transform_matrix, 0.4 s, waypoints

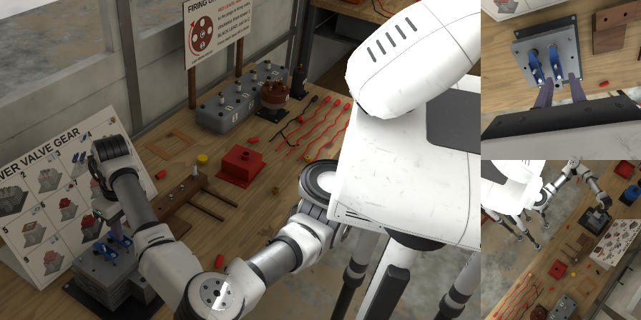R 664 105 182, 0 0 -100, -28 -96 0, 30. Base. Camera 256 667 957, 20 -74 -64, -95 -30 5
matrix: 0.961 -0.278 0.001 0.664 -0.278 -0.961 -0.001 0.105 0.001 0.001 -1.000 0.182; gripper: 0.030
base: 0.000 0.000 0.000

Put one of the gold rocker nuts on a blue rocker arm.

matrix: 0.971 -0.238 -0.001 0.616 -0.238 -0.971 -0.002 0.028 -0.001 0.002 -1.000 0.184; gripper: 0.046
